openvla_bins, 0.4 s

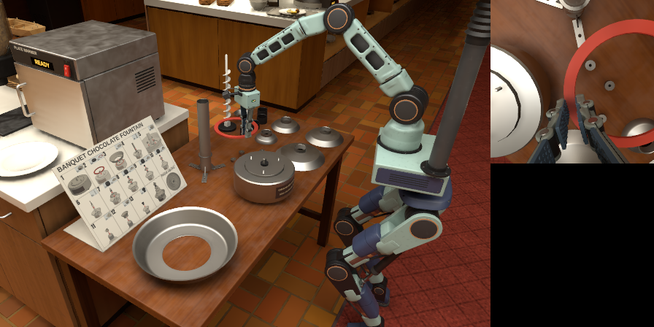R 5 -127 1595, -1 84 54, -52 -47 72, 13. Base. Camera 923, 1 -84 -54

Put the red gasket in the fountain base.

152 152 85 128 128 128 13 128 128 128
